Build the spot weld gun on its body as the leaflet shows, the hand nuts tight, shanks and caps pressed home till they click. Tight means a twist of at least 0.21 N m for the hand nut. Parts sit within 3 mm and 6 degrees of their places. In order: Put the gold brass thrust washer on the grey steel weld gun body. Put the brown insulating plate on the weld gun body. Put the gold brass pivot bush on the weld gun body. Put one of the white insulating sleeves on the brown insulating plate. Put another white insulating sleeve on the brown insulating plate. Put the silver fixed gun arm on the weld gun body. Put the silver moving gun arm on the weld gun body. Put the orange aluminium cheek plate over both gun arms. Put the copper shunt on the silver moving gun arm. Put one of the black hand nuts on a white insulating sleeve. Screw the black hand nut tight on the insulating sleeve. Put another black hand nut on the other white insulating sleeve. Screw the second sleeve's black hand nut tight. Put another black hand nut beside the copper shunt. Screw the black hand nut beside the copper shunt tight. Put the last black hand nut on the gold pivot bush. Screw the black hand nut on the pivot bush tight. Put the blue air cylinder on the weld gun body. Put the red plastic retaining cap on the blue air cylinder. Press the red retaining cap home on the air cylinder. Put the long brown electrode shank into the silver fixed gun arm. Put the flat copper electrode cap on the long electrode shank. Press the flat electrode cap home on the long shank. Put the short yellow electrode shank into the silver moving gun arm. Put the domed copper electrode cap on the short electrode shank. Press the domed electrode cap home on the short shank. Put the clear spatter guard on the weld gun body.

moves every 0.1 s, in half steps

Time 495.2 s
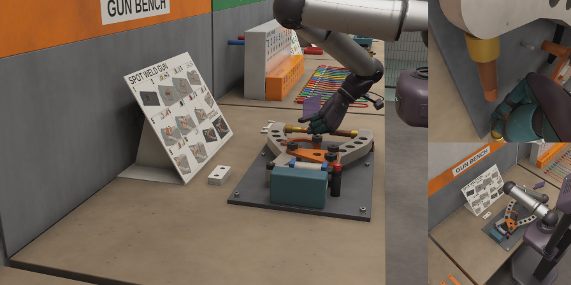C518 R573604599436555554473550418000t516540624i517550625m507543569r490541561l478540555e549512554

hold
R488502508501498503500
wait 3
R485502509
R483502510
hold
hold
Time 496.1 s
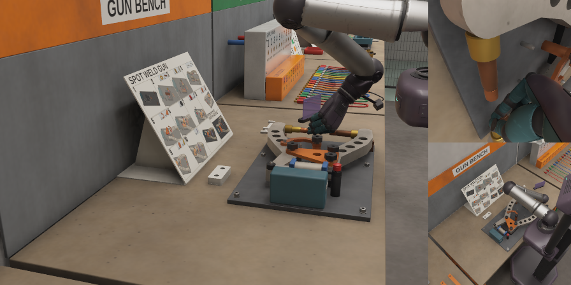C518 R573604600436555554473550418000t516539624i517550625m507543568r490541561l478540555e549512554

hold
R501500503t500507498i501495498m500500501
R515496496t499498499i499505500m500500503r500500502l500500501
R518494495t499489500i498515501m500500506r500499504l501498503
R516488494t499486500i498516500r500499505l500499504
R513476495i499514500m500500502r500499503l501499503
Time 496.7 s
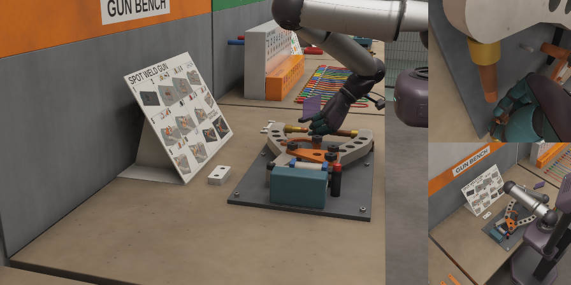C518 R574603599435554554473550418002t515534624i516558626m507543572r490540564l479539557e549512555

R508462497m500500501l500500502e505462498
R504454500i500504500e511438500
R503454499e511438496
R503466499e510456498
R503480499
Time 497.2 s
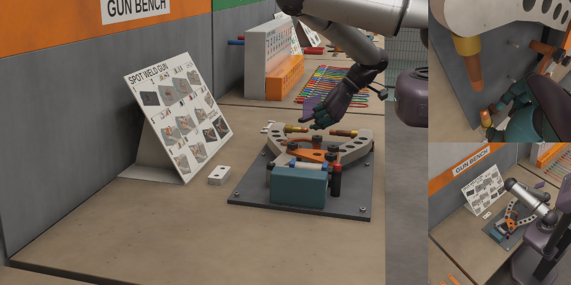C518 R575595599435554554473550418016t515525624i515569625m507543574r490540566l479539560e551503555

hold
hold
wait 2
Rt500499500i500502500m500500501
Rt500491502i500511502m499500509
Rt500478502i502520502m498514534
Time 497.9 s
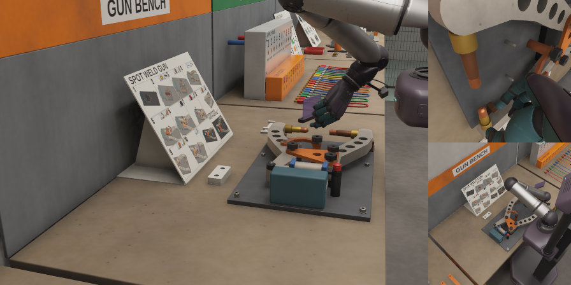C518 R575594599435554554473550418020t515523625i515572626m506543576r490540566l479539560e551502555

Rt500469499i505530499m498539547
Rt501472497i507525497m498558539
Ri506517497m502549518
Rt500492498m502528502
Rm502511499
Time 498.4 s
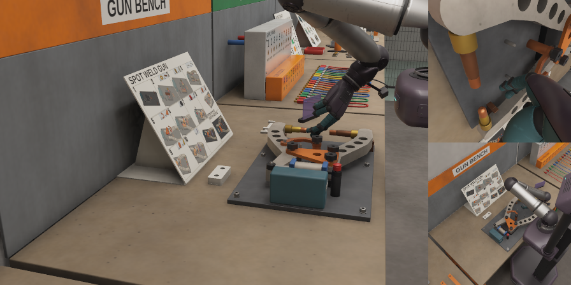C518 R575594599435554554473550418096t515489623i523606624m506602626r490540566l479539560e551502555

Ri501500500
R501494503500502500500t500513501i501492501m500490500
R503474508497506501500t500518501i500488501m500487500
R503458517492514503500t500516501i500486500m500488500
R504456530485524504500t500514500i500488500m500488500
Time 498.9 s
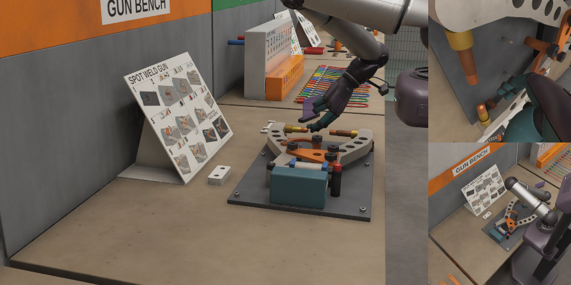C518 R575592599436554555472550418079t515502624i524596625m506595625r490540566l479539560e552499555

R504464541480534506500t500514500i500487500m500488500
R502476549477538507500t500514500i500487500m500488500
R503484552474542508500t500512500i500488500m500488500
R504488554474542508500t500509500i500488500m500488500
R504488554474544508500t500507500i500489500m500488500e522482529
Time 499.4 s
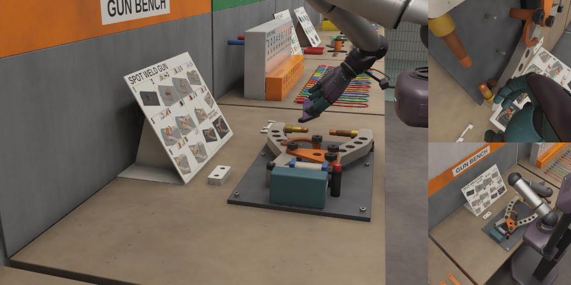C518 R576587608448560560451536421041t515521624i524577625m506578625r490540566l479539560e556492560

R504488554474544508500t500501500i500499500m500499500
R504488554474544508500t500498500i500499500m500499500
R504490554474542508500t500501500i500499500m500498500
R504490554474542508500t501508498i500493499m500493499r500501498l500500498
R504488554474542508500t500501500i500499500m500499500r500501500l501500500
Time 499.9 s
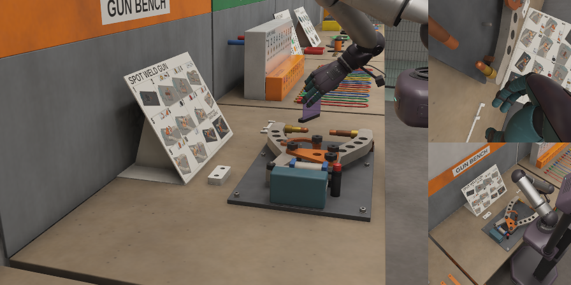C518 R577585620464570562425518436028t515526624i524568625m506569625r490540565l479539559e560488565

R504488554474544508500t500506499i500497499m500498499l500500499
R504488554474544508500t499498500i500501500m500500501r500500501l500500501
R504488554476544509500t500505499i500497499m500496499r500500499l500500499
R504488554474542508500t501510497i499494499m500494498r500500497l501500497
R504490554474542508500t501513497i499493499m500493498e515492515
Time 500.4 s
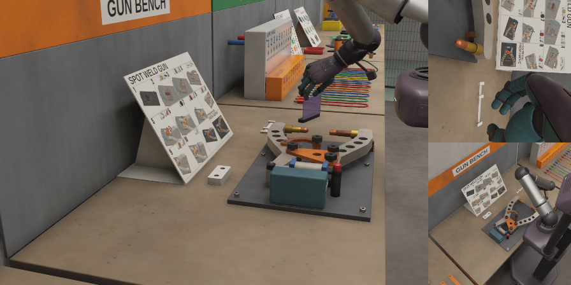C518 R578583631478579557408504460018t515532623i523565624m506564624r490541564l479539558e565484569

R504488556474542508500t500494502i500503501m500503501r500500502l500500502
R505488557474544508500r500500502l500500502
R505488557476544509500t499489503
R505488557476544509500r500500501l500500501
R505490557474544508500
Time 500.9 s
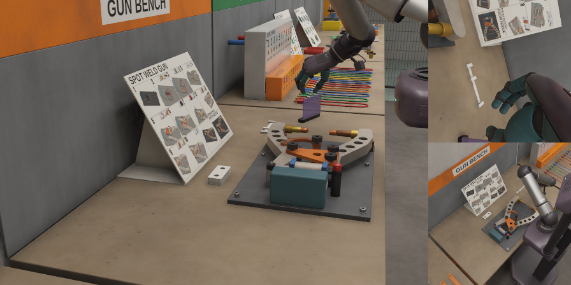C518 R579582643489588547401493489026t515527624i523567625m506567625r490541565l479539559e568483572

R504488556474542508500
R504488556474542508500
R505488557474542508500
R505488557474544508500
R507490558474544508500
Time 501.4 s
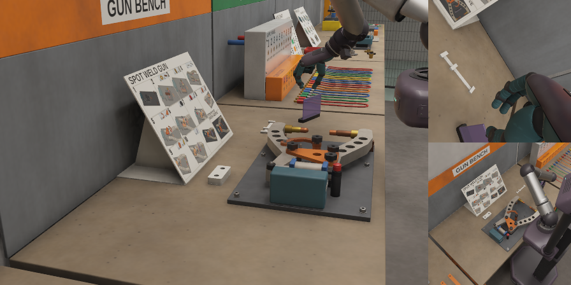C518 R580580654496595532403489520026t515526625i523567625m506567625r490540566l479539560e571482576

R505490557474544508500e507508518
R507490558477544507500e507512518
R508490556477542507500e506514520
R508490556475542507500
R508496556474542508500
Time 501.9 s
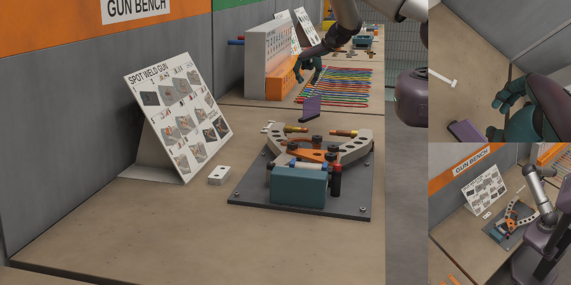C518 R581579665498599515414490550026t515526625i523567625m506567625r490540566l479539560e573484580

R507506553477540507500
R506524542482532507500
R503534528488522503500
R502528514
R502516505497506501500
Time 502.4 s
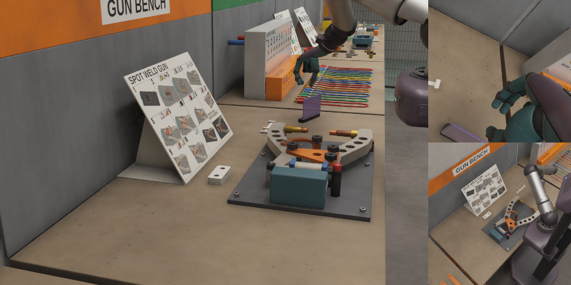C518 R582582672496600504426495567026t515526625i523567625m506567625r490540566l479539560e575489586

hold
hold
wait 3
R500496496
hold
hold
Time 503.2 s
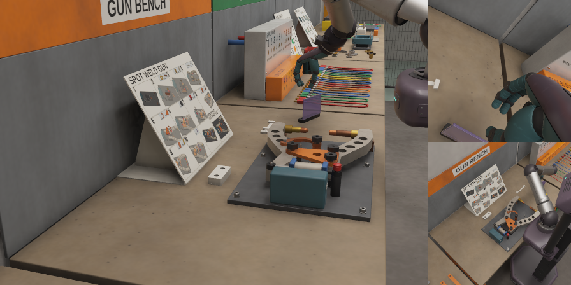C518 R582584673496600503427495568026t515526625i523567625m506567625r490540566l479539560e575489586

R502498496
hold
hold
R514508493
R526518490502500501500
R536524488
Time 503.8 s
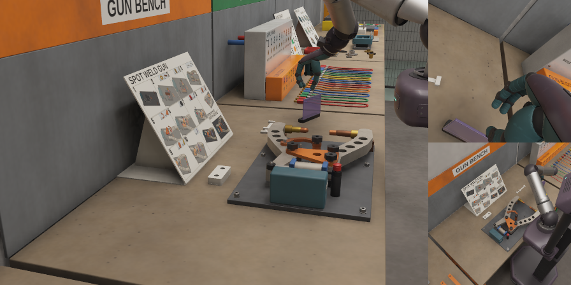C518 R584585672496600504427495568026t515526625i523567625m506567625r490540566l479539560e575489586

R538526488
R527526492
R516528494
R506532496
R503536497
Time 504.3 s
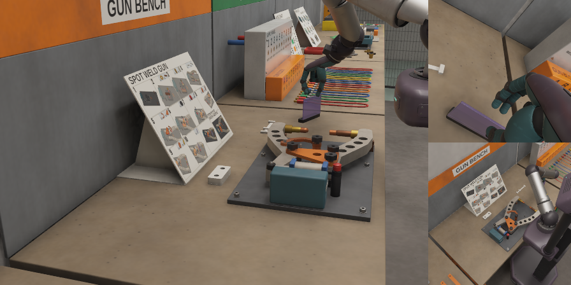C518 R588591671496600504427494568026t515526625i523567625m506567625r490540566l479539560e577492589

R503540499
R503538499
R501528498
hold
hold
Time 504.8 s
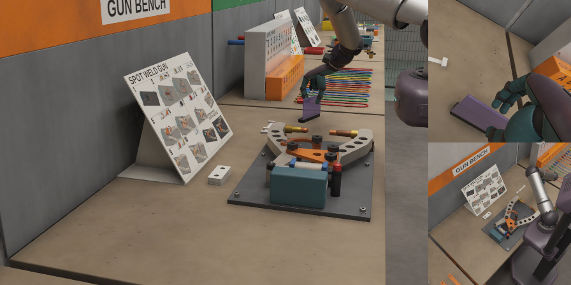C518 R588598671496600504427494568026t515526625i523567625m506567625r490540566l479539560e577496591

hold
hold
Rt500506500i500496500m500496500
R501500498
Rt500506500i500496500m500496500
Rt500505500i500496500m500496500
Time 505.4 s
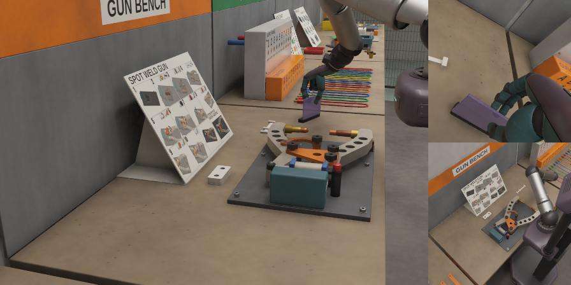C518 R588598671496600504427494568017t515532625i523564625m506564625r490540566l479539560e577496591

Rt500505500i500496500m500496500
Rt500505500i500496500m500496500
Rt500505500i500496500m500496500
Rt500505500i500496500m500496500
Rt500505500i500496500m500496500
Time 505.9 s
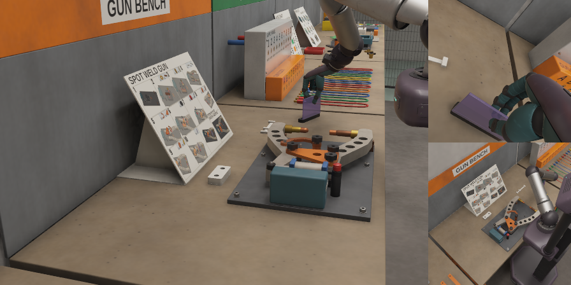C518 R588598671496600504427494568003t515539625i523557625m506557625r490540566l479539560e577496591

Rt500505499i500495500m500495500
Rt500501499i500495500m501500500
Rt500509497i499497499m500497498
Rt502522491i498493496m499492495r500500497l500501498
Rt504533484i497488494m498487493l501500497
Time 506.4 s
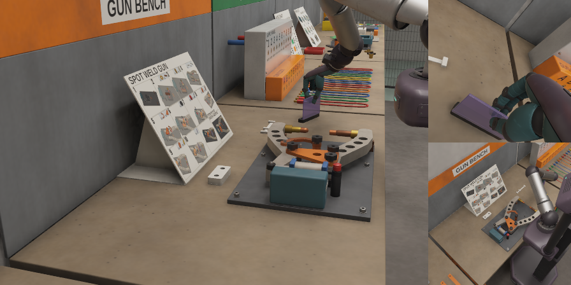C518 R588598671496600504427494568000t515541624i523555625m506556625r491541565l479539559e577496591

Rt505534483i497485493m499485492l501500497
Rt505532483i497484493r499500497l501501497
R502494496l501500498
R502470496500498500500t503531483r500500497l500500498
R501446492500496500500r500500497l500500498e495472482
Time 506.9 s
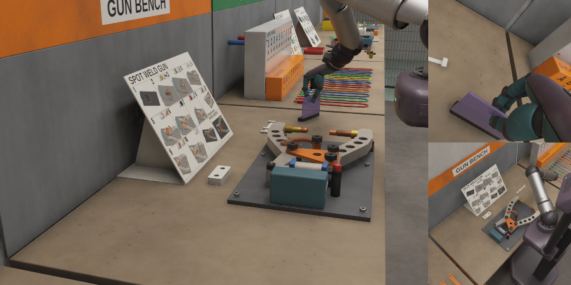C518 R588596671496600504427494568000t516542624i524555625m510555625r490540560l479539555e577496591

R497432477500486500500
R495436456500474500500r500501497l500501498
R493452438500462500500
R489468425500454500500
R488480418500450500500r500501499l500501499
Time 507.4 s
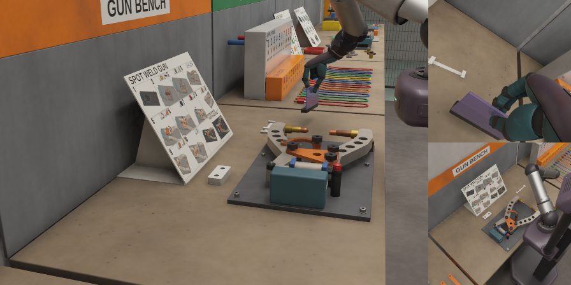C518 R586586661495600503414494551000t516542624i524555625m509555625r490541557l479541552e576488587

R488484414500448500500
R488486414499448502500
R488486414497448501500m496484492r499501499l500501499
R488486414497448501500
R488486414497446501500
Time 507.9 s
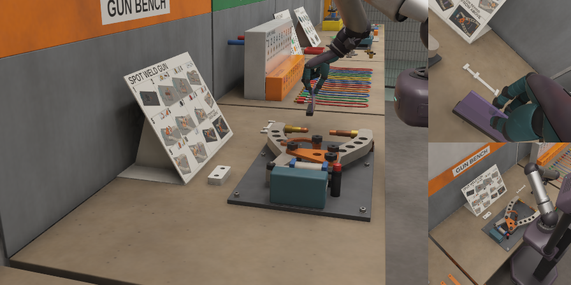C518 R583583644494600501402494517000t515542624i524555625m501554624r490542556l478542551e576483583

R488486414499446502500t505532484m504487493e488488477
R488488414500446500500
R488488414500448500500
R488486414498448499500
R488486414497448501500
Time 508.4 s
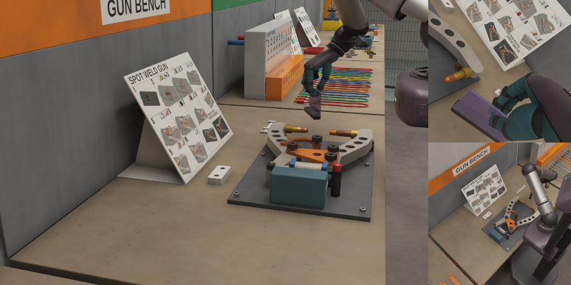C518 R581581627494600499402494480000t517542624i524556625m507555625r490542556l478542551e573480577

R488486414497446501500
R488488414497448501500
R487488416500448500500t502531484i496483492m498486492
R487488416500448500500
R487486416500446500500
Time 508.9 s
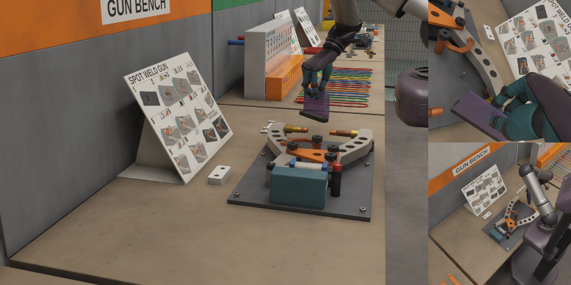C518 R578579610495600497416494447000t516542624i526555625m501554625r490542556l478542551e570476569

R488486414497446501500
R488488414497448501500
R488488414497448501500
R490488415498448499500t502532483i493484492m504486491e484484438
R487490416500448500500
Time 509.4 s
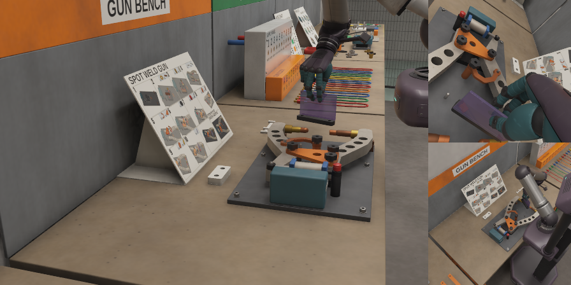C518 R576577594496600495438493422000t516542624i525555625m502554625r490543556l478542551e568472558

R489496416500448500500
R488514423500452500500m499488494
R491536431498456499500t500531484i500482492m498490495
R494554449498468499500
R496562470m500488494
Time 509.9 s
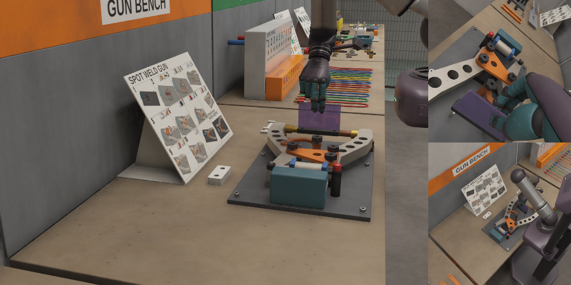C518 R573582579499600494467494406000t516542624i525555625m505555625r490543556l478542551e564472549

R500546485
R502526495499496502500
hold
hold
R502500501500500500500
hold
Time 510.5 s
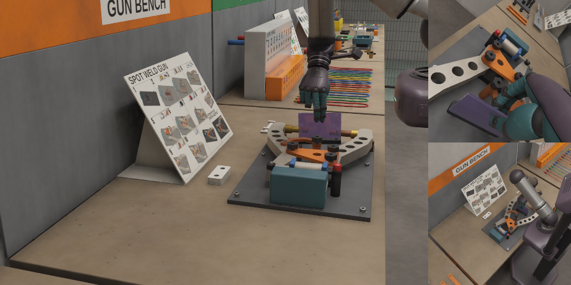C518 R573587578498600493469493405000t517542624i525554625m509555625r490543556l478542551e562476550

R502498501500502500500
R502498501502510505500
R503500503503518512500
R503502503503518512500
R504502502
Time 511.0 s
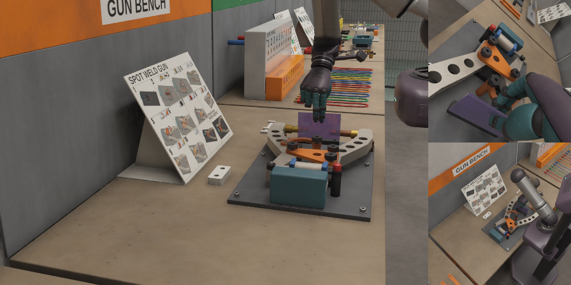C518 R573587578493600495463493407000t517542624i525554625m509555625r490543556l478542551e563475552

R502502501
R503504499
R503510499
R503518499
R502516501
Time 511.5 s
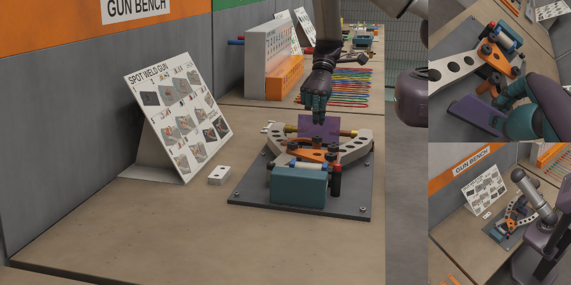C518 R573590578492600495461493408000t517542624i525554625m509556625r490543556l478542551e563475553

hold
hold
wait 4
Rm496486492
R502500501
hold
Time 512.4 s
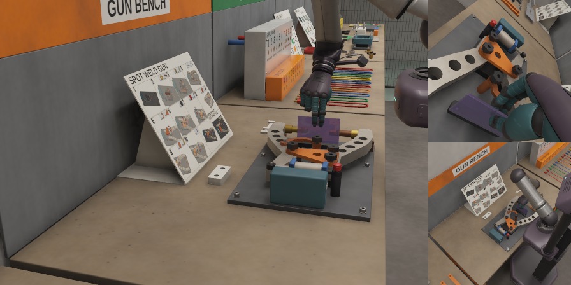C518 R573591579492600495461493408000t517542624i525554625m508556625r490543556l478542551e562476554

hold
R502508501503500499500
R502518501m497485491
R503522499
R502520501501500498500
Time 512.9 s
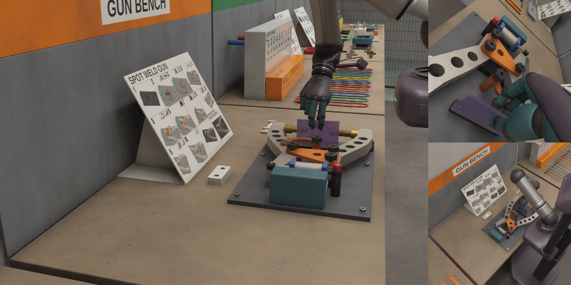C518 R573593579493600496461494408000t515542624i525554625m502555625r490543556l478542551e561478554

R502514501t503531484i495485493m502484491
hold
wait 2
Rt502524489i498488495m500488494
Rt500509497i499496498m500496498
Rt500499500i500501500m500501500
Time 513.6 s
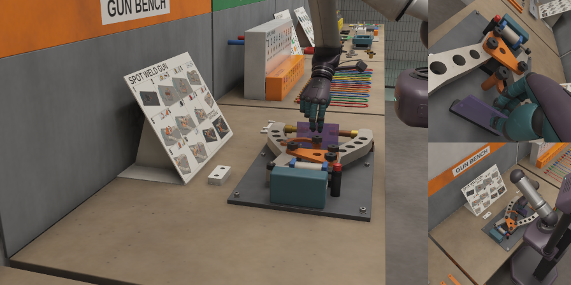C518 R573595579493600496461494408000t515541625i523555625m505556625r490543556l478542551e561479555

Rt500497500i500503500m500503500
Rt500495500i500505500m500505500
Rt500480499i501516500m500517499r500500503l501498503
Rt500471499i500528500m500526500r500499504l501497504
Rt500474499i500523500m501520500r500498507l500499504
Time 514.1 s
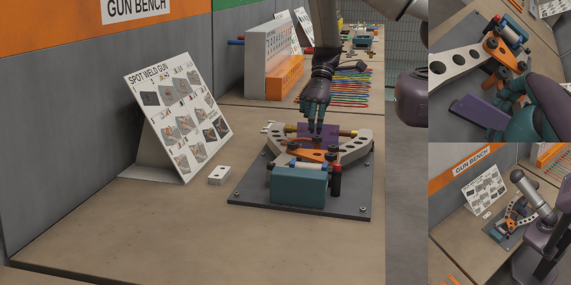C518 R573595579493600496461494408033t515524625i524571625m505573625r490542559l478540553e561479555

Rt500485500i500513500m501512500r500499504l500499502
Rt500495500r500500504l501498503
Rr500500502l501498503
Rr500500502
Rr500500502
Rl500501501
Rm501500500r500499501
Rl500501501
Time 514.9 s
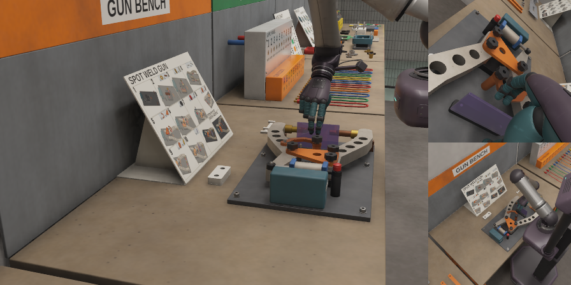C518 R573595579493600496461494408060t515509624i524584625m506585625r490541566l478539559e561479555

hold
R503494499
R503484499
R503462499
R500440500e517462471
R499428506e521456468
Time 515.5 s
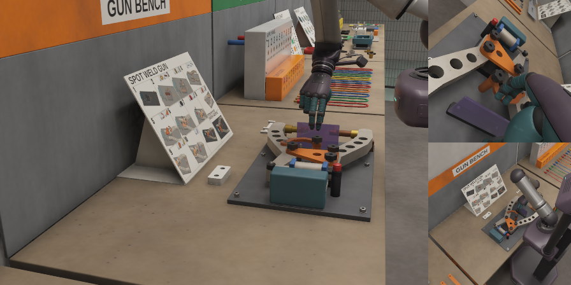C518 R573590579493600496461494408060t515509624i524584625m507585625r490540566l478539559e562476552

R500428515
R498440539
R494456563
R492468588
R489472604
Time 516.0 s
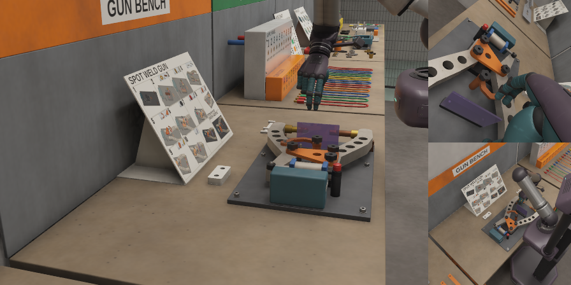C518 R572579587493600496461494408060t515509624i524584625m507585625r490540566l478539559e566471553

R489474613
R489476613
R490480601
R492482582
R496488553
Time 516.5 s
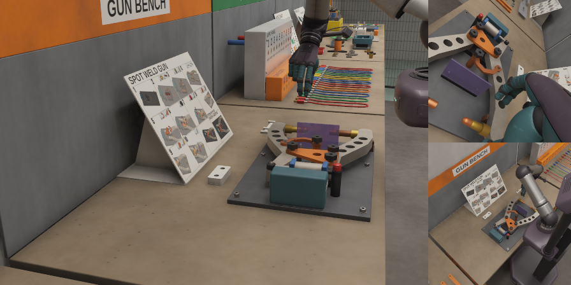C518 R569575607493600496461494408060t515509624i524584625m507585625r490540566l478539559e567477565

hold
hold
hold
hold
hold
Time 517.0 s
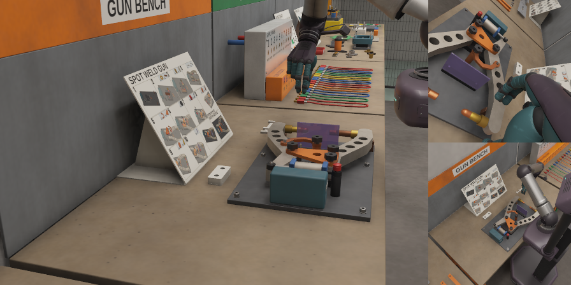C518 R569573612493600496461494408060t515509624i524584625m507585625r490540566l478539559e568478567

hold
hold
hold
hold
hold
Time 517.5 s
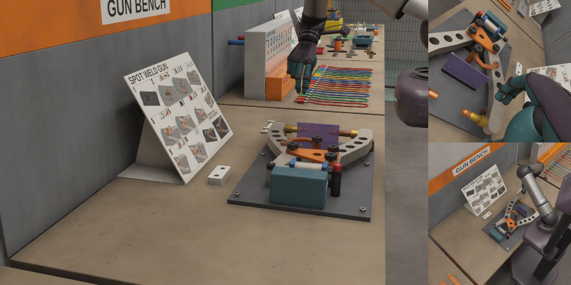C518 R569573612493600496461494408060t515509624i524584625m507585625r490540566l478539559e568478567

done
